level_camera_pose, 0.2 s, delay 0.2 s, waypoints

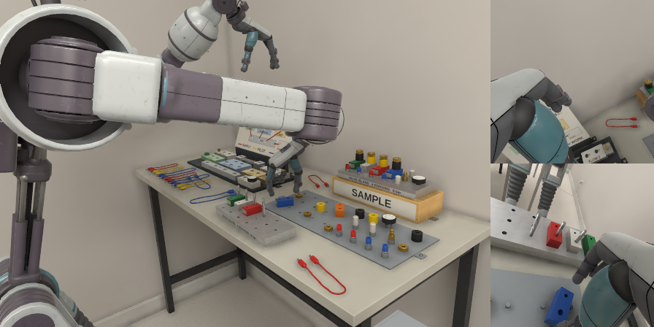R 103 459 1189, 0 100 -1, -99 0 -16, 42, tips 21 15 153, 21 101 155, 8 54 93. L 50 46 1351, 0 100 0, -79 0 -62, 119, tips 22 14 152, 30 -130 154, 6 -130 154. Camera 1372, -2 29 96, 100 7 0
R526615547500600499401500484042t500500500i500500500m500500500 L512511588500600500421500438119t500500500i500500500m500500500

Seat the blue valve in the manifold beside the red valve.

R526619547500600500401500484043 L513512588501600501421502438119
